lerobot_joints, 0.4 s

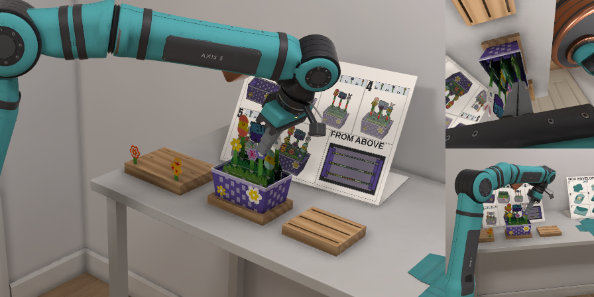R joints 67 12 87 20 100 -134, 385 -568 165, 18 43 -88, -92 39 0, 0. Camera -977 -875 735, 89 26 -38, 29 -96 3
{"j1.pos": 67.0, "j2.pos": 12.3, "j3.pos": 87.2, "j4.pos": 20.1, "j5.pos": 100.0, "j6.pos": -134.0, "grip.pos": 0}

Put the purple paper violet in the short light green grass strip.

{"j1.pos": 66.7, "j2.pos": 13.0, "j3.pos": 88.1, "j4.pos": 20.4, "j5.pos": 98.1, "j6.pos": -134.4, "grip.pos": 0}
